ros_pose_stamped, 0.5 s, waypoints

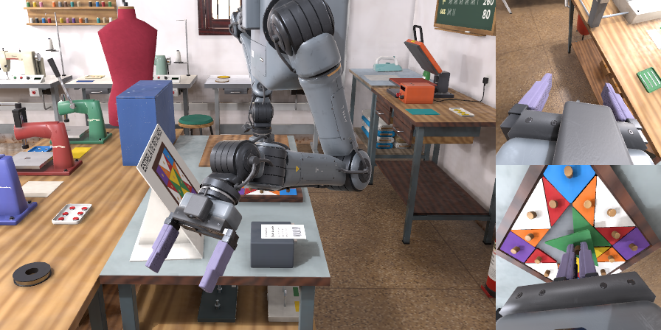R 10 -368 909, 1 -1 -100, -73 -69 0, 11. L 306 563 1096, 49 59 -64, 77 -64 0, 94. Base. Camera 293 1172 1489, -14 -93 -34, -99 15 0
right_pose: {position: {x: 0.0096, y: -0.3678, z: 0.9094}, orientation: {x: 0.918, y: -0.395, z: 0.005, w: 0.000}}
right_gripper: {position: 0.0108}
left_pose: {position: {x: 0.3059, y: 0.5631, z: 1.0957}, orientation: {x: -0.821, y: -0.384, z: -0.383, w: 0.179}}
left_gripper: {position: 0.0940}
base: {forward: 0.0000, left: 0.0000, turn_left: 0.000}

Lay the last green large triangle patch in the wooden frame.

right_pose: {position: {x: 0.0197, y: -0.3128, z: 0.9022}, orientation: {x: 0.858, y: -0.513, z: 0.003, w: 0.001}}
right_gripper: {position: 0.0000}
left_pose: {position: {x: 0.3058, y: 0.5633, z: 1.0957}, orientation: {x: -0.821, y: -0.384, z: -0.383, w: 0.178}}
base: {forward: -0.0002, left: -0.0002, turn_left: 0.000}
